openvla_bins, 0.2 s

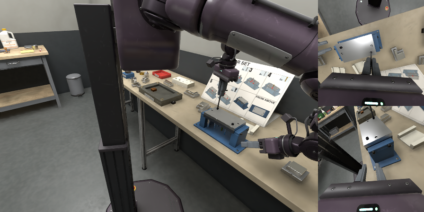R 342 148 640, -50 17 85, 86 4 50, 26. L 285 -60 761, -1 87 50, -27 -48 83, 5. Base. Camera 510, 1 -87 -49

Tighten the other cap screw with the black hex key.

128 128 128 128 128 128 59 128 128 128 126 163 147 10 128 128 128
